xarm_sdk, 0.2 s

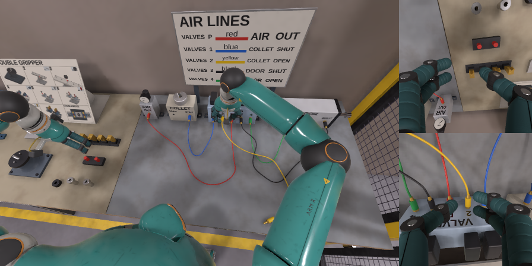R 556 -163 117, 16 8 -98, -5 100 7, 22, tips 0 -20 145, 12 19 146, -12 18 146. L 348 320 201, 10 -1 -100, 16 99 0, 40, tips 0 29 145, 12 -28 147, -12 -28 146. Base. Camera 106 -171 732, 51 14 -85, 13 -99 -8
right.set_servo_cartesian([556.1, -162.7, 116.7, 175.7, 9.2, -178.1])
right.set_gripper_position(145)
right.move_thumb(0.0, -20.0, 145.3)
right.move_index(11.5, 18.9, 146.4)
right.move_middle(-11.5, 18.4, 146.3)
left.set_servo_cartesian([348.1, 320.1, 200.7, 179.8, 5.7, 170.5])
left.set_gripper_position(268)
left.move_thumb(0.0, 29.0, 145.2)
left.move_index(11.5, -27.9, 146.6)
left.move_middle(-11.5, -28.0, 146.5)
base.move(0.0, 0.0, 0.0)

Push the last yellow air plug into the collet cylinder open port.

right.set_servo_cartesian([539.8, -173.3, 117.7, 175.7, 9.2, -177.1])
right.set_gripper_position(148)
right.move_thumb(0.0, -20.1, 145.2)
right.move_index(11.5, 19.5, 146.4)
right.move_middle(-11.5, 18.6, 146.2)
left.set_servo_cartesian([348.0, 320.2, 201.1, 179.7, 5.8, 170.5])
left.move_thumb(0.0, 29.1, 145.2)
left.move_index(11.5, -28.4, 146.5)
left.move_middle(-11.5, -27.6, 146.4)
base.move(-0.1, 0.0, 0.0)
